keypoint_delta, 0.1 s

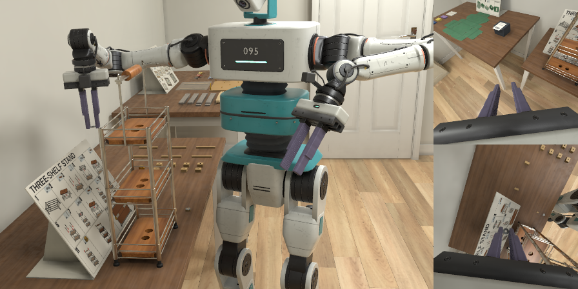R -400 387 1443, 1 100 0, 99 -1 12, 17. L 162 407 1066, -52 77 -38, -60 0 80, 32. Base. Camera 729, -1 31 95, 100 4 0

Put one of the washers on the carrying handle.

R496478476501500503492500497 L501500500 B500500500
